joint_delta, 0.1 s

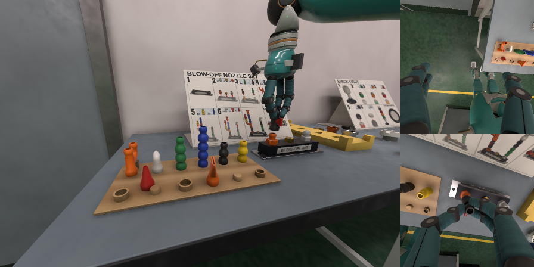R joints 90 83 -52 109 92 -100 120, 484 -320 122, 4 -10 -99, 31 -94 10, 6, tips 0 -11 144, 12 11 147, -12 13 146. L joints 142 77 -83 92 -60 110 -40, 464 245 338, 0 0 -100, 0 -100 0, 126, tips 0 75 145, 12 -74 147, -12 -74 147. Torso joints 405. Base. Head -16 15. Camera 189 -25 162, 93 -26 -26, -27 -96 0

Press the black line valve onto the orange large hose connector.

R500492495508487498502494t500521489i500481490m500481491 B500500500
